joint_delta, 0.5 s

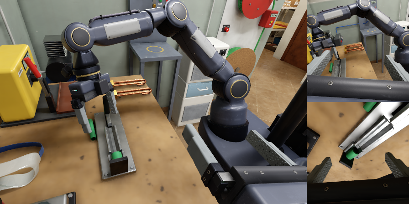R joints 11 43 29 62 -18 87 -121, 557 -157 137, -13 34 -93, -69 -70 -16, 110. L joints 25 13 17 100 56 92 52, 392 120 301, -12 -99 -11, -96 14 -23, 110. Torso joints 505. Camera 567 251 492, -31 -75 -59, -94 33 7

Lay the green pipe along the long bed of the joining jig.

R496521499445396538289501
